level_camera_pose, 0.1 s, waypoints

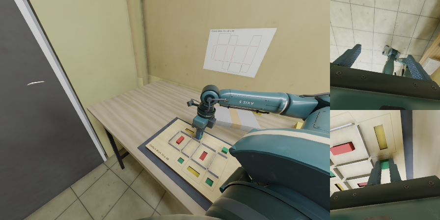R 163 390 361, 0 100 0, 66 0 75, 19. L -492 297 -23, 0 100 0, 62 0 78, 110. Base. Head -34 35. Camera 424, 0 57 82, 100 0 0
R541598340500600500566500575019 L377574244500600500562500578110 B500500500 E500500

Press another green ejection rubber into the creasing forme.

R541598340500600500566500575000 E501500
